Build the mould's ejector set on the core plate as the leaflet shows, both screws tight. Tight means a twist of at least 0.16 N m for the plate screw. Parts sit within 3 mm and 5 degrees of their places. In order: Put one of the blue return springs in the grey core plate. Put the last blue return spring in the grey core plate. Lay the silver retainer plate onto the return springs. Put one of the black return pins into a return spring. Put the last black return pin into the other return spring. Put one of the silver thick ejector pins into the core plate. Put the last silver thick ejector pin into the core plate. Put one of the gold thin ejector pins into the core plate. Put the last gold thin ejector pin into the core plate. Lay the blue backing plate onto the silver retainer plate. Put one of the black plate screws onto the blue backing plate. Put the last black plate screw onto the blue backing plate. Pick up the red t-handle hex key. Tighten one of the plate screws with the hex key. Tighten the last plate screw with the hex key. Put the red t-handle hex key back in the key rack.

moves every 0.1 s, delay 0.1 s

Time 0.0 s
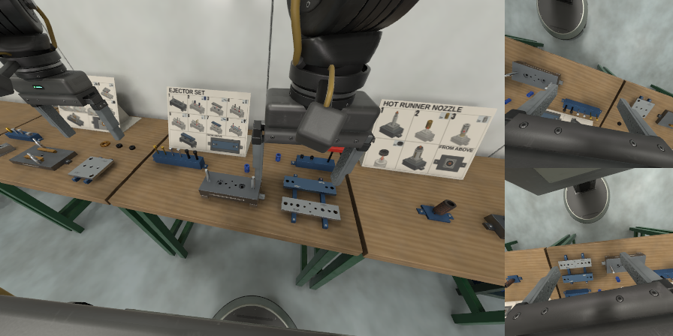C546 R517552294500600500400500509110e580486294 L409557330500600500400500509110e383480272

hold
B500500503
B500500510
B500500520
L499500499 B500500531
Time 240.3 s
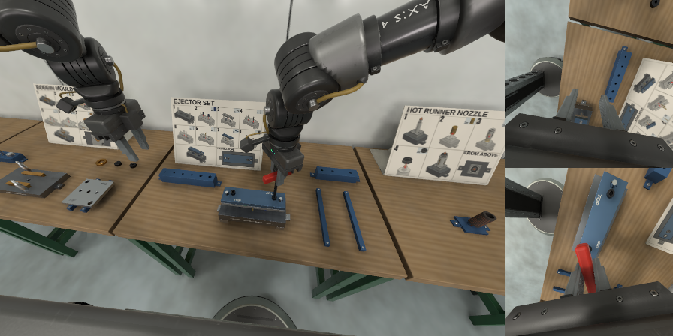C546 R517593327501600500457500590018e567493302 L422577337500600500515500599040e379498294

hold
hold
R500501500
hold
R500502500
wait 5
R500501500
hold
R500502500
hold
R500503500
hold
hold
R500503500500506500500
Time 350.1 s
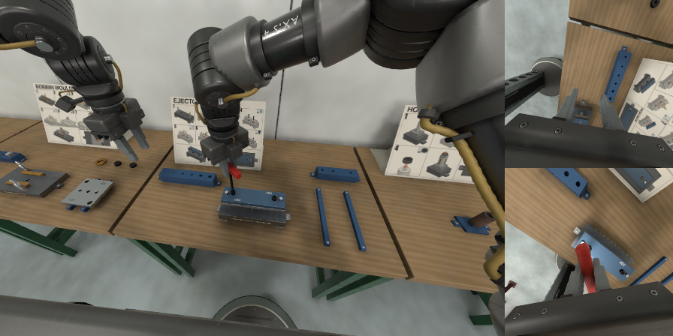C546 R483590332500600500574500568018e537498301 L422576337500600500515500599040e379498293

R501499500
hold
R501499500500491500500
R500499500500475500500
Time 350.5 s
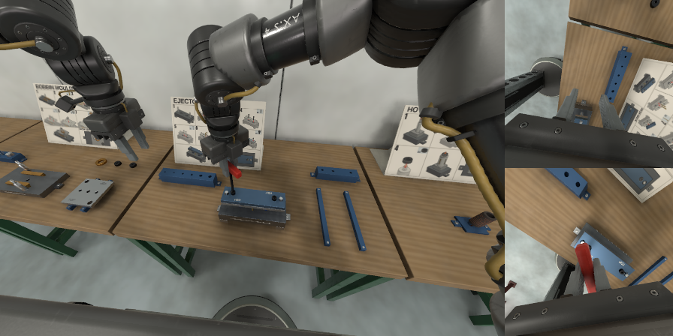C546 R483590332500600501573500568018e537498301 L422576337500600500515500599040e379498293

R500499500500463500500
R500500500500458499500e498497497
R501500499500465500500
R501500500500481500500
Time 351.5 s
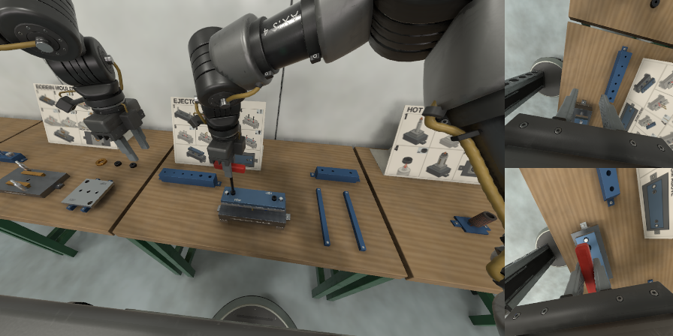C546 R483590332500600500523499597018e536496299 L422577337500600500515500599040e379498294

hold
hold
hold
R500499499
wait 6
R500500500
R500501500
R500502500
R500503500
hold
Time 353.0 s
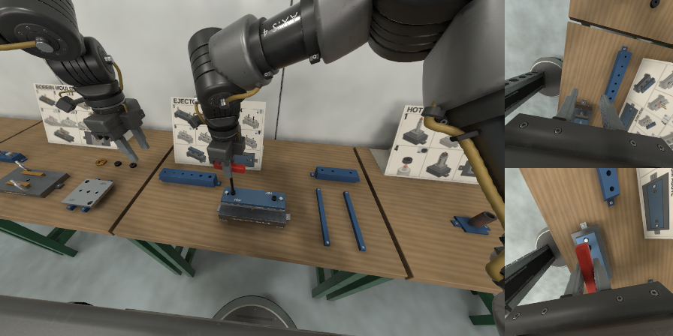C546 R483590332500600501524499597018e536497299 L422577337500600500515500599040e379498294

R501502499
R501502499
R500503499
R500502500
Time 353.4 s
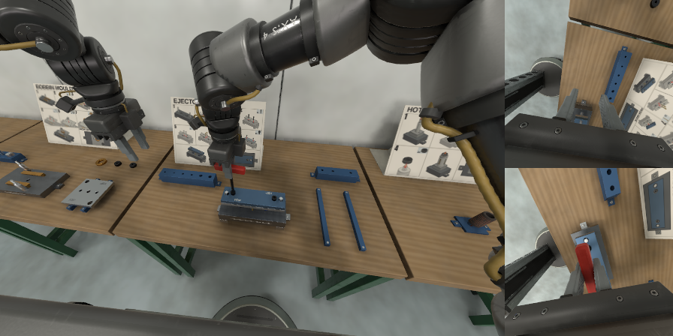C546 R483591332500600501524499597018e536497300 L422577337500600500515500599040e379498294

R500503500
hold
R500502500
R501502500
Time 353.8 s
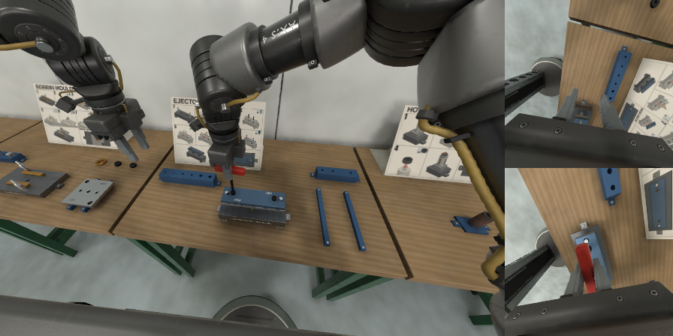C546 R483592332500600500524500597018e536498300 L422577337500600500515500599040e379498293

R501502500
hold
hold
hold
R500502500
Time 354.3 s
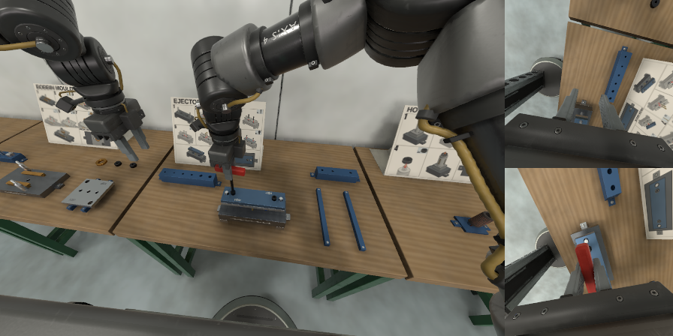C546 R483593332500600500524500597018e536498301 L422577337500600500515500599040e379498294

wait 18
R500503500
hold
R501503500500504500500
R500504500500511500500
R500504500500517500500
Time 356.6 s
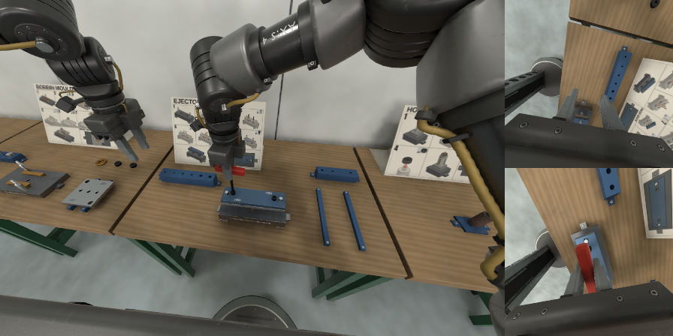C546 R483593332500600501527499596018e536498301 L422576337500600500515500599040e379498294

R500504500500519500500
R500503500500520500500
R500503500500520500500
R500504500500520500500
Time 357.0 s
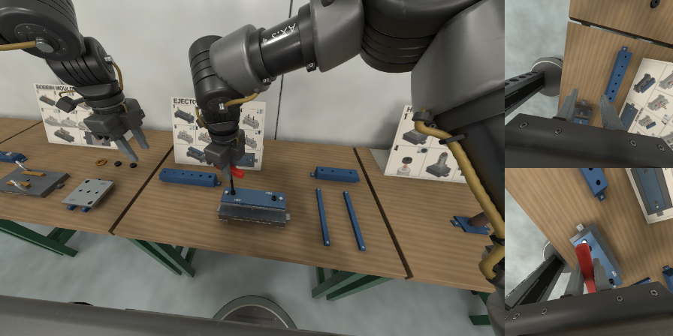C546 R483593332500600501547499588018e537500302 L422576337500600500515500599040e379498294

R500504500500520500500
R500503500500520500500
R500503501499520500500
R500504501499520500500
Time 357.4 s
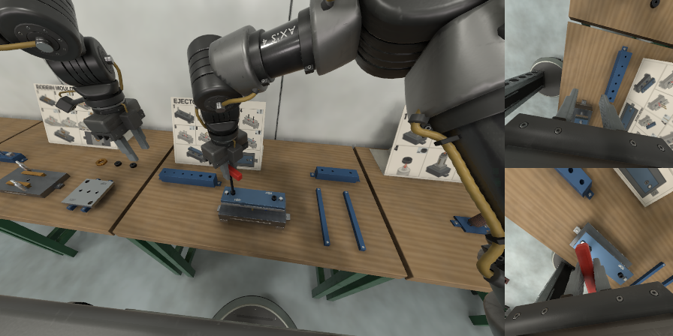C546 R483593332501600501571499570018e537501303 L422576337500600500515500599040e379498294

R500504500500520500500
R500504499501519500500
R501503499501519501500
R501504500500519501500
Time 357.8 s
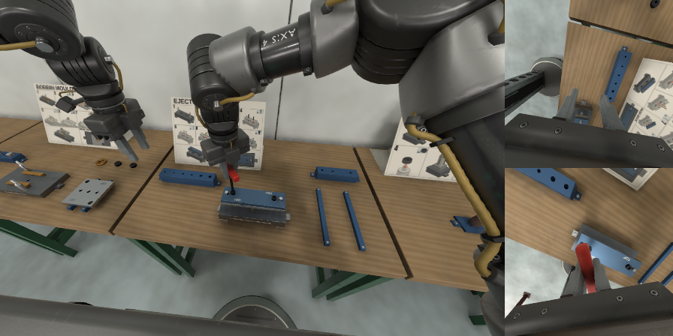C546 R483593332501600501585499552018e538503305 L422576337500600500515500599040e379498294

R500504501499520500500
R500504501499520500500
R501503500500520500500
R500503500500520500500
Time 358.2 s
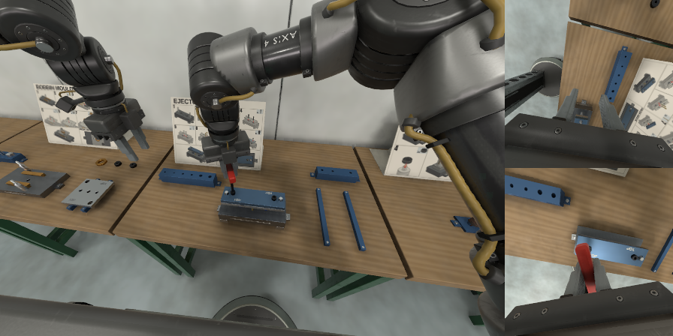C546 R483593332500600500596500529018e538505306 L422576337500600500515500599040e379498294

R501504500500520500500
R501504500500520500500
R500504500500520500500
R501503500500520500500
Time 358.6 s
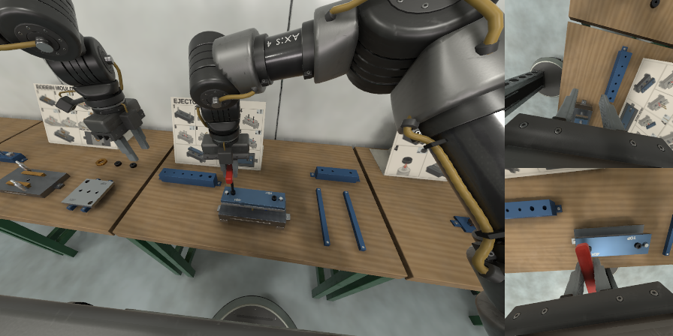C546 R483593332500600501600500503018e540507308 L422576337500600500515500599040e379498294

R500503500500520499500
R500504500500520500500
R500504500500520500500
R500503500500520500500
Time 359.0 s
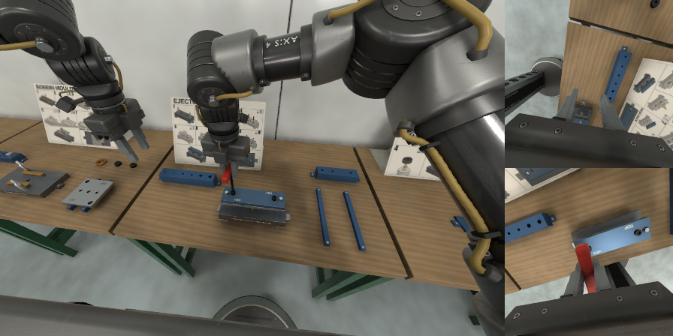C546 R483593332500600501596500473018e540509309 L422576337500600500515500599040e379498294

R500503500500519500500
R500504500500519500500
R500504500500520500500
R500504500500520500500
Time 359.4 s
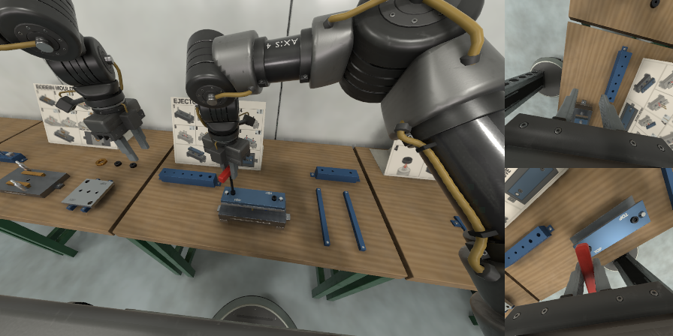C546 R483593332500600501588500452018e540510310 L422576337500600500515500599040e379498294

R501503501499520500500
R501503501499520500500
R501504500500520500500
R501504499501520500500
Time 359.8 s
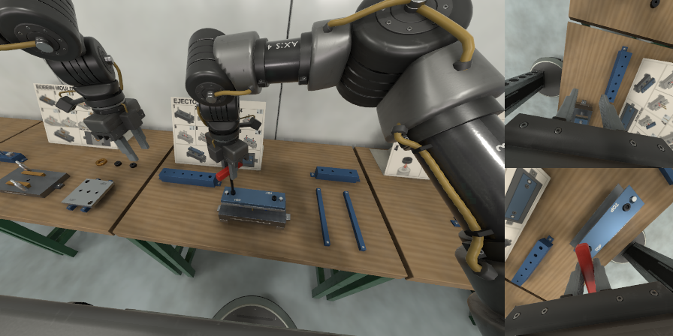C546 R483593332500600500570500428018e540512311 L422576337500600500515500599040e379498294

R501503500500520500500
R501503501499520500500
R500504500499520499500
R500504500500519499500
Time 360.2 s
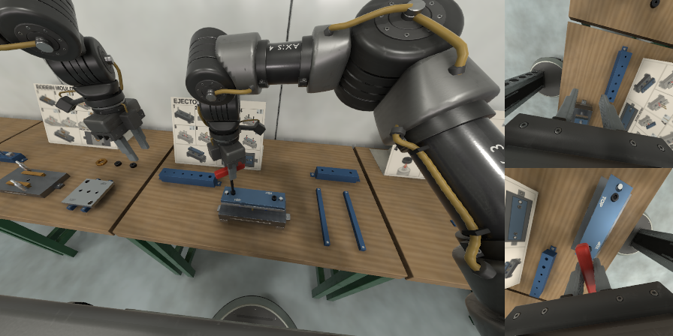C546 R483593332500600500548500412018e541514312 L422576337500600500515500599040e379498294

R500504500500519499500
R500503500500520500500
R500503500500520500500
R500504500500520500500
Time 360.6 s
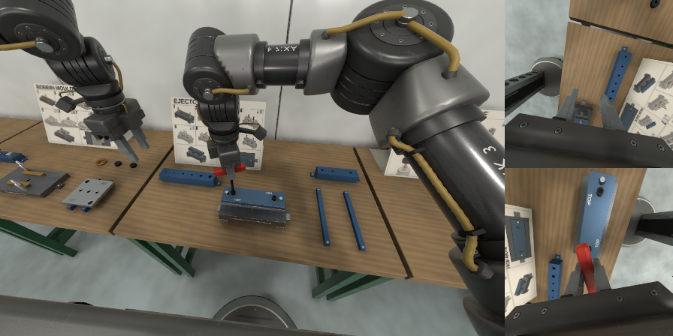C546 R483593332500600500524500403018e540516313 L422576337500600500515500599040e379498294

R500504500500520500500
R500504500500520500500
R500503500500520500500
R500503500500520500500
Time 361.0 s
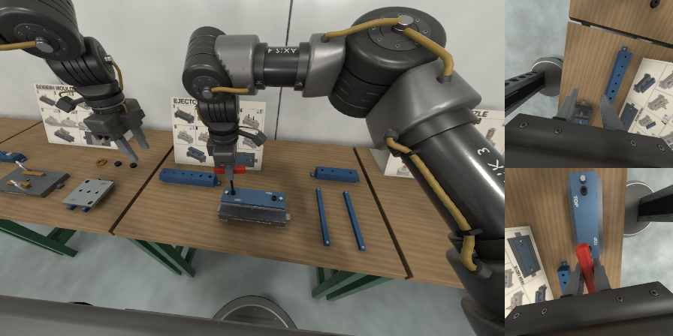C546 R483593332500600500498500400018e540518314 L422576337500600500515500599040e379498294

R500504500500520500500
R500504500500519500500
R500504500500520500500
R500503500500520500500
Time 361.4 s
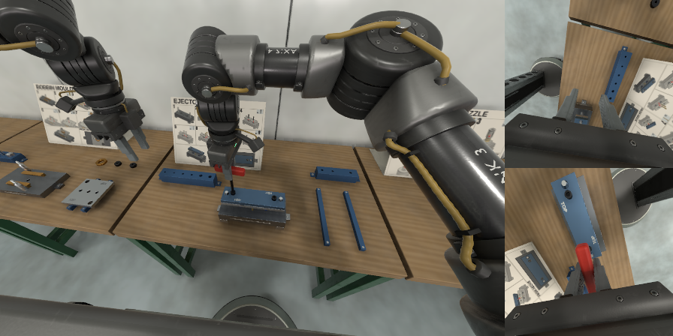C546 R483593332500600500472501404018e540518314 L422576337500600500515500599040e379498294

R500504500500520500500
R500504500500519500500
R500504500500520500500
R500503500500520500500
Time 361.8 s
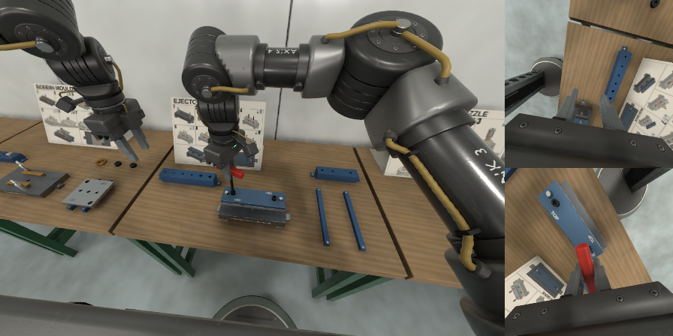C546 R483593332500600500448501415018e540518314 L422576337500600500515500599040e379498294

R500503500500520500500
R500501500500514500500
R500499500500506500500
R500499499500499500500
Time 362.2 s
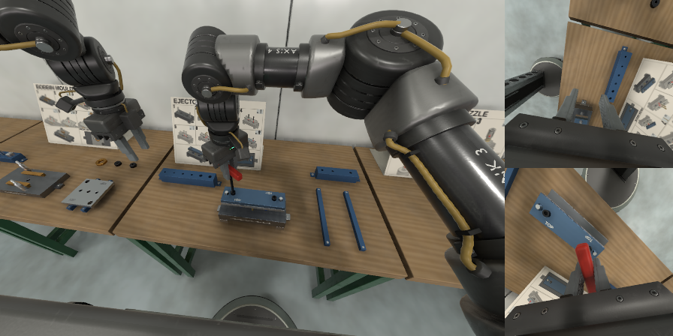C546 R483593332500600500430501428018e540518314 L422576337500600500515500599040e379498294

R500499499500496500500
R500498500500496500500
R500497500
R500497500
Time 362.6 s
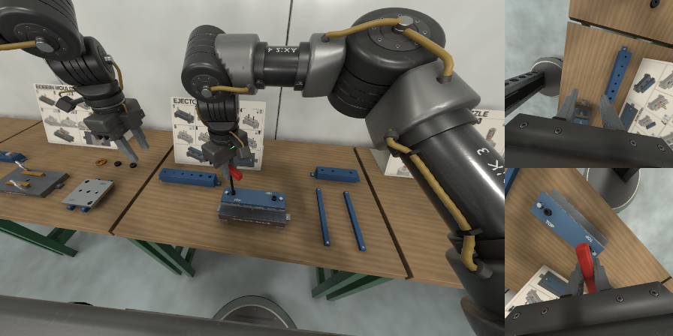C546 R483592332500600500433501426018e540518313 L422576337500600500515500599040e379498294

R500497499
R501497500
hold
hold
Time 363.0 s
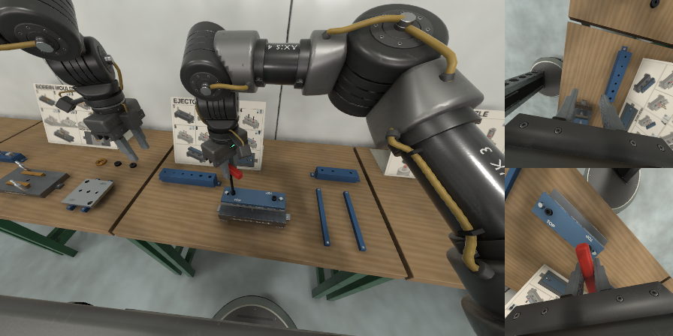C546 R483591332501600500433501425018e540517313 L422576337500600500515500599040e379498293

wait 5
R500499500500497500500e501493497
R500499500500485500500e500483492
R500499499500471500500e499473486
R501499499500462500500e498473485
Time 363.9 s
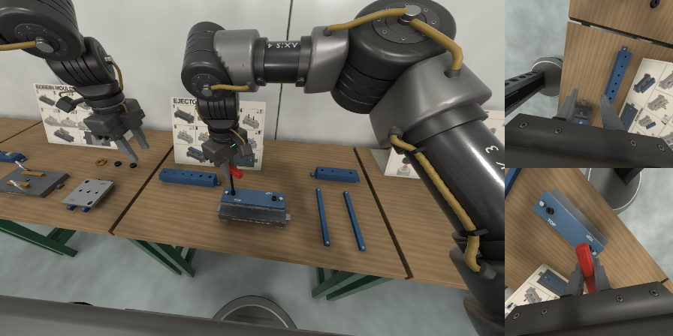C546 R483591332500600500438500421018e540514312 L422577337500600500515500599040e379498293

R501499499500460500500
R501499500500459500500
R500500500500459500500
R500500500500460500500
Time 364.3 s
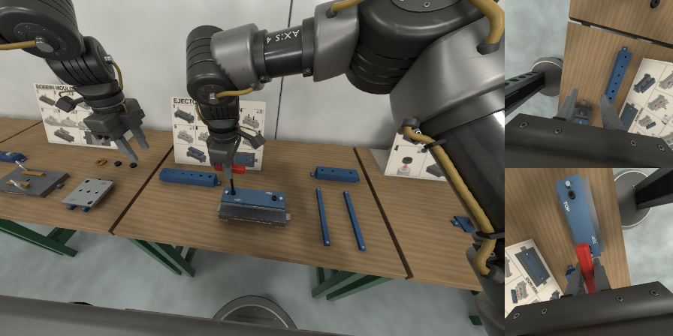C546 R483591332501600500486500401018e540506308 L422576337500600500515500599040e379498294

R500499500500460500500
R501499500500460500500
R501499500500460500500
R501500500500460500500
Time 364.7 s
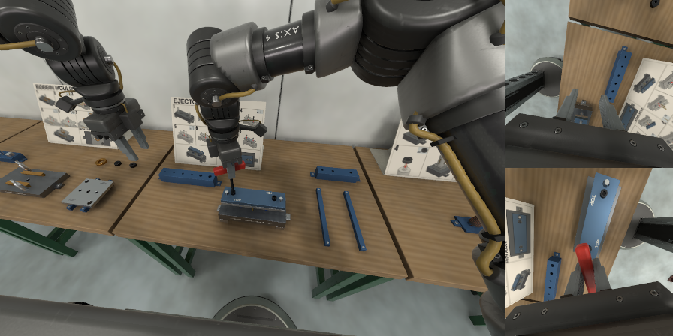C546 R483591332500600500540500408018e539504305 L422576337500600500515500599040e379498294

R500500500500462500500
R500500500500474500500
hold
hold
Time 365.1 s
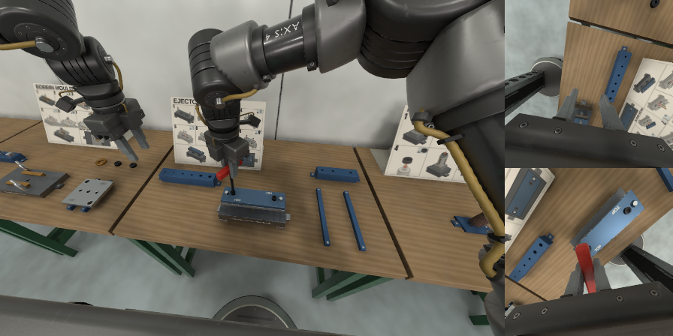C546 R484591332500600500578500437018e538501304 L422576337500600500515500599040e379498294

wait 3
R501501500
R501502500
hold
R501502500
hold
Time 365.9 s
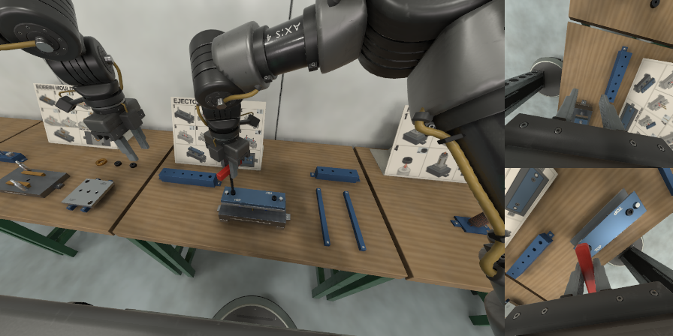C546 R483591332500600500579501438018e539501304 L422576337500600500515500599040e379498294

hold
hold
hold
hold
hold
hold
R500500500500500500500
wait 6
R500501500
hold
R500502500500502500500
R500501500500505500500
R500501500500508500500
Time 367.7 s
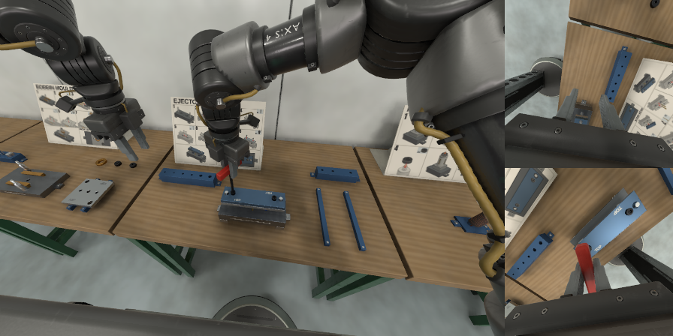C546 R483591332500600500578500437018e538501304 L422576337500600500515500599040e379498294

R500502500500509500500
R500502500500509500500
R500501500500509500500
R500501500500509500500
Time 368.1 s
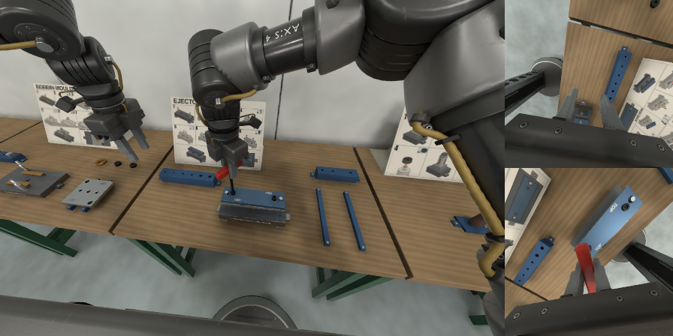C546 R483591332500600501570500429018e538502304 L422576337500600500515500599040e379498294

R501501500500510501500
R501501500500510501500
R500501500500509500500
R500501500500509500500
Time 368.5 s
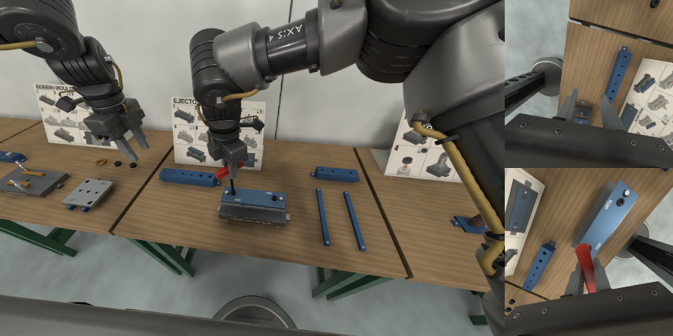C546 R483591332499600501560501420018e540503305 L422576337500600500515500599040e379498294

R500502500500509500500
R500501500500509500500
R500501501499509500500
R500501501499510500500
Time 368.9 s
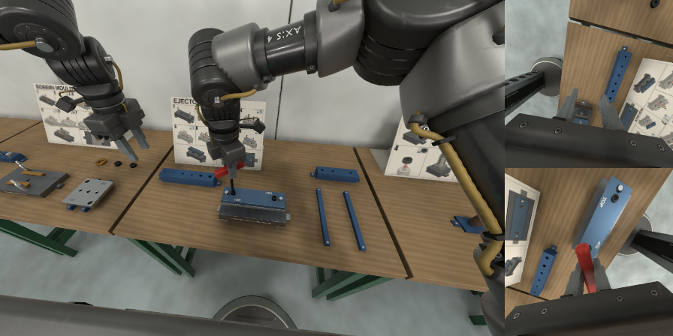C546 R483591332500600501551501414018e539504306 L422576337500600500515500599040e379498294

R500501500500510500500
R500502499501509500500
R500501500500509500500
R501501500500509501500
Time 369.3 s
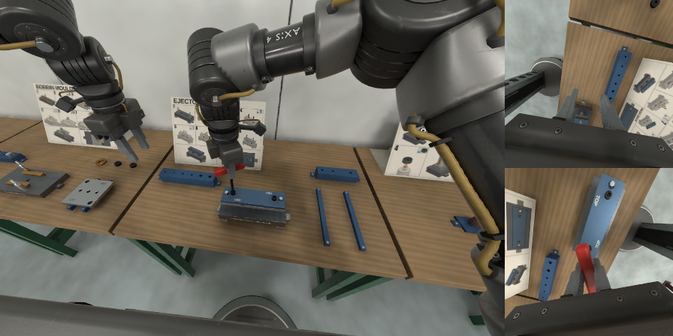C546 R483591332500600501540501408018e539505306 L422576337500600500515500599040e379498294

R501502500500509501500
R500502500500509500500
R500501500500509500500
R500501500500509500500
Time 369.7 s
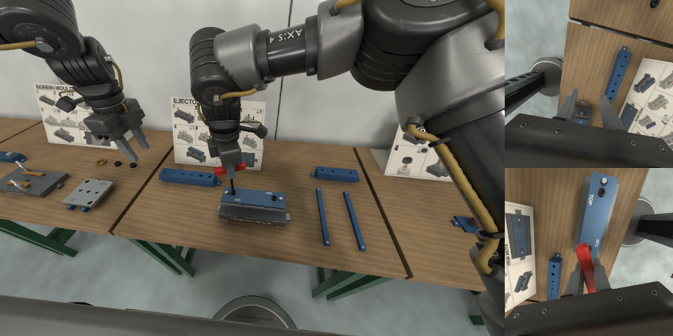C546 R483592332499600500528501404018e540506307 L422576337500600500515500599040e379498294

R500501500500509500500
R500501500500509500500
R500501500500509500500
R500502500500509500500
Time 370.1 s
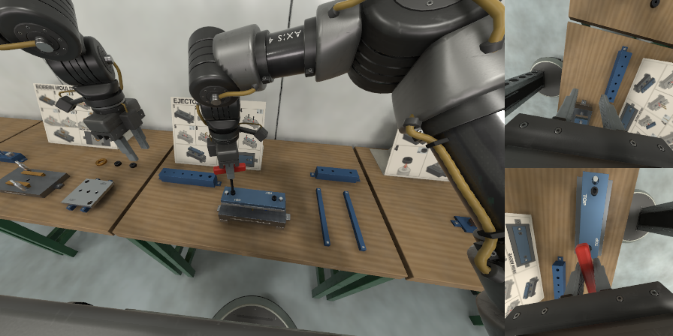C546 R483592332500600501516501401018e540507308 L422576337500600500515500599040e379498294

R500501500500509500500
R500501500500509500500
R500500500500509500500
R500500500500509500500
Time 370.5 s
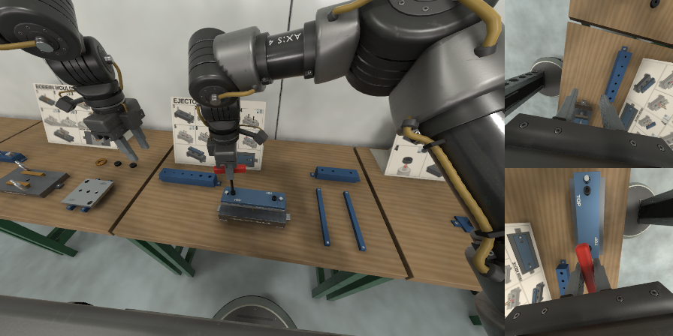C546 R483592332500600500504500400018e540508308 L422576337500600500515500599040e379498293

R500501500500509500500
R500501500500509500500
R500502500500509500500
R500502500500509500500
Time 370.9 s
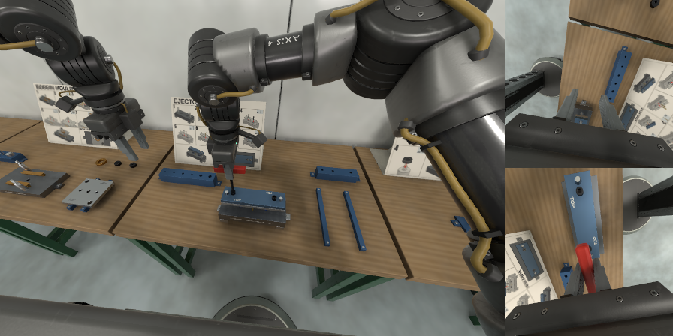C546 R483592332500600500492500400018e540509309 L422576337500600500515500599040e379498294

R501502500500509501500
R501500500500509501500
R500501500500509500500
R500501500500509500500
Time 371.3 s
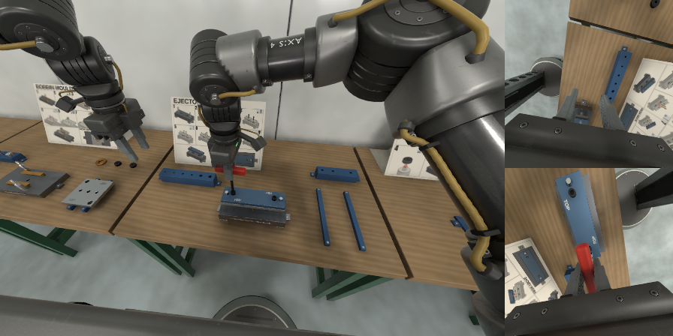C546 R484593332499600500481500402018e541510310 L422576337500600500515500599040e379498294

R500501500500509500500
R500501500500507500500
R500501500500504500500
hold
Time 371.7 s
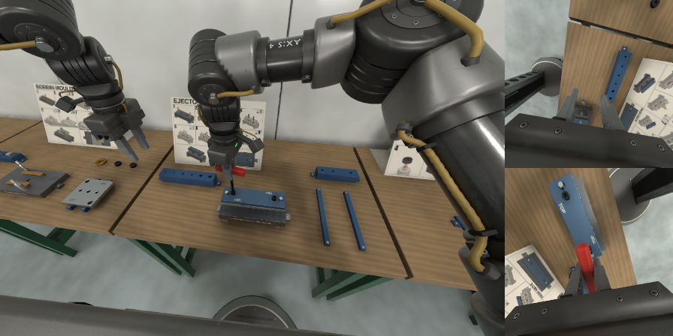C546 R483593332500600500470500405018e541511310 L422576337500600500515500599040e379498294

hold
hold
hold
R500502500
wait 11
R500503500
hold
R500503500500501500500
R500503500500508500500
R500504500500515500500
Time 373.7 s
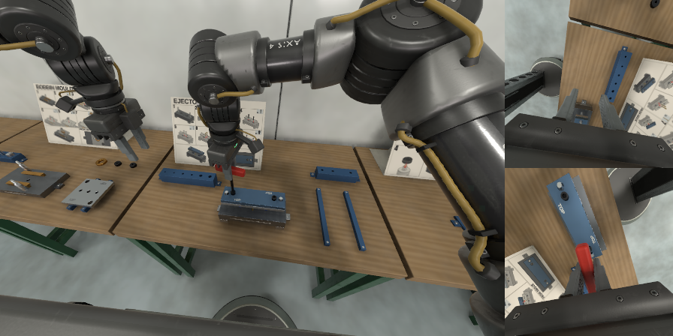C546 R483593332500600501467500405018e541511311 L422576337500600500515500599040e379498294

R500504500500519500500
R500504501499520500500
R500503501499521500500
R500503501499521500500
